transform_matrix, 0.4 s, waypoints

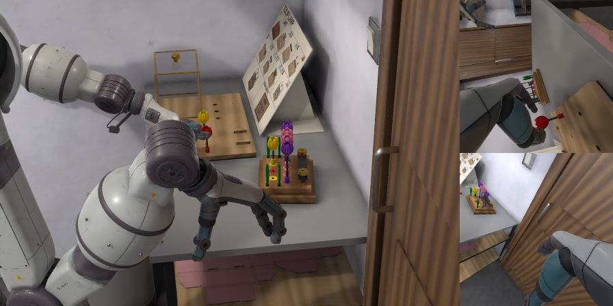R 418 -406 258, 0 0 -100, 100 0 0, 119, tips 21 -13 152, 30 130 154, 6 130 155. L 641 314 94, 89 9 -44, -10 99 0, 24, tips 22 -27 153, 22 -89 155, 9 -55 93. Base. Camera -42 -1424 1068, 36 80 -49, 90 -42 -3
right matrix: 0.000 1.000 0.000 0.418 1.000 0.000 0.000 -0.406 0.000 0.000 -1.000 0.258; gripper: 0.119; thumb: 0.021 -0.013 0.152; index: 0.030 0.130 0.154; middle: 0.006 0.130 0.155
left matrix: -0.434 -0.105 0.895 0.641 -0.049 0.994 0.093 0.314 -0.899 -0.004 -0.437 0.094; gripper: 0.024; thumb: 0.022 -0.027 0.153; index: 0.022 -0.089 0.155; middle: 0.009 -0.055 0.093
base: 0.000 0.000 0.000

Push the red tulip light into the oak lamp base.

right matrix: -0.001 1.000 -0.001 0.418 1.000 0.001 0.000 -0.406 0.000 -0.001 -1.000 0.257
left matrix: -0.435 -0.105 0.894 0.659 -0.050 0.994 0.093 0.315 -0.899 -0.004 -0.438 0.087; gripper: 0.015; thumb: 0.022 -0.034 0.153; index: 0.024 -0.081 0.155
